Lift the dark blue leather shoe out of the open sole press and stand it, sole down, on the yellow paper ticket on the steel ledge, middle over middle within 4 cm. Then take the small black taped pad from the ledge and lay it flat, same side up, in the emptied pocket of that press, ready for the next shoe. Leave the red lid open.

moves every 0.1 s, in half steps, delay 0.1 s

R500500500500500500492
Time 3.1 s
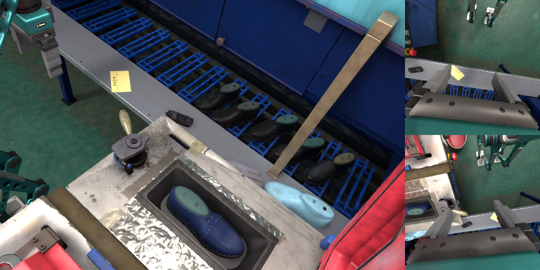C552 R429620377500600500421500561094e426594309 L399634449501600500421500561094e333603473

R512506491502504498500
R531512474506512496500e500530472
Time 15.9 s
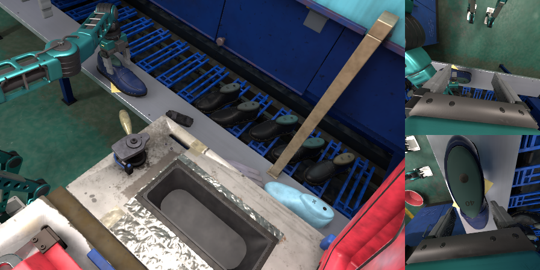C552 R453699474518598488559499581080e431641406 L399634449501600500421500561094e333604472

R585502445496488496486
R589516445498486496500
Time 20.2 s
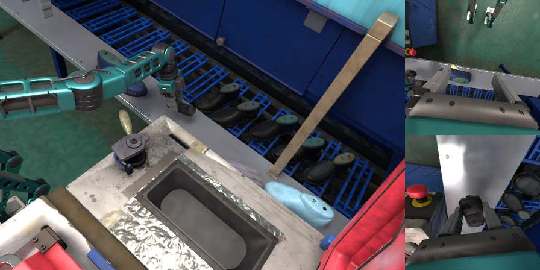C552 R510701434531594489532500595047e449642381 L399634448500600500421500561094e333604472

hold
R500500500
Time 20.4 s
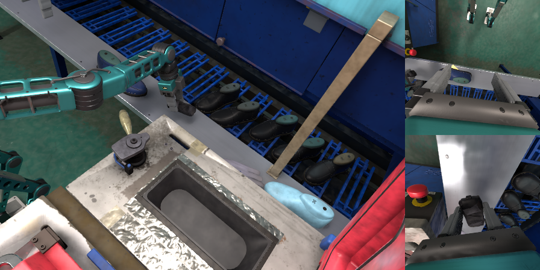C552 R510701434531594489532500595047e449642381 L399634449500600500421500561094e333604472

R507488488500502500500
R518470465500506500500
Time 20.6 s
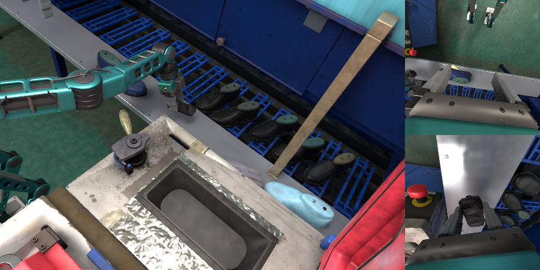C552 R510701434531594489532500595047e449642381 L399634449500600500421500561094e333604472

R525452440500508500500
R528442424500510500500
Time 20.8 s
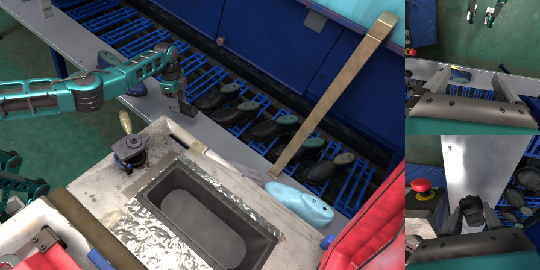C552 R514695427531594488535500594047e451639375 L399634449500600500421500561094e333604472

R527446414500512502500
R525458408500514502500
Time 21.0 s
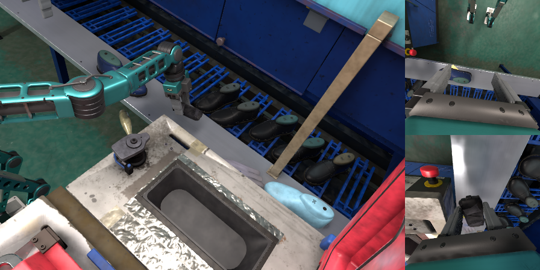C552 R516688418530594487540500592047e453636367 L399634449500600500421500561094e333604472

R520472403500514500500
R518484399500514500500
